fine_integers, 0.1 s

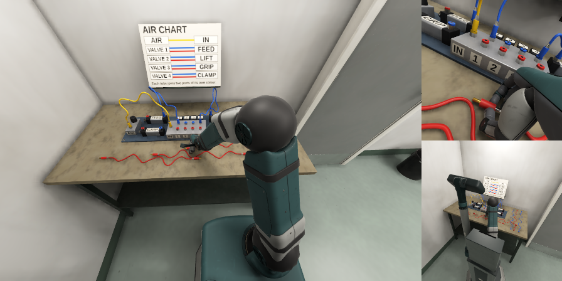R 506 285 845, -3 37 -93, 100 5 -1, 1, tips 18 35 106, 18 57 107, 6 44 67. Base. Head 0 49. Camera 18 173 1473, 66 0 -75, -1 -100 0
50612,28535,84538,-19609,-20494,-3696,57,1786,3481,10556,1843,5705,10665,641,4372,6672,0,0,0,-72,8486

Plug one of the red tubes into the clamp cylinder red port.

50612,28546,85179,-19604,-20491,-3691,0,1988,5083,9612,2237,4156,9721,640,4372,6374,1,0,0,-84,8490
